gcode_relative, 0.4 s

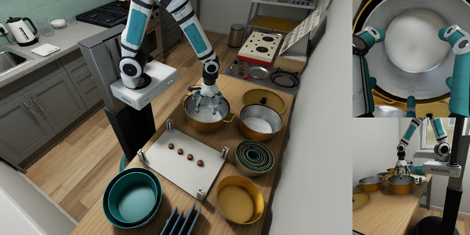R 378 197 145, 0 1 -100, 16 99 1, 135, tips 0 -74 147, 73 -23 147, 45 62 147, -45 62 147, -73 -24 147. Base. Camera 706 -472 835, -43 52 -74, 79 61 -3

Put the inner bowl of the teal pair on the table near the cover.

G91 G1 X37.1 Y-85.1 Z8.4 A0.0 B0.0 C0.0 S128.8
M100 (thumb) 0.0 -0.7 0.2
M100 (index) -2.6 0.5 0.1
M100 (middle) -1.6 -1.9 0.0
M100 (ring) 1.3 -1.5 0.1
M100 (little) 2.8 1.3 0.0
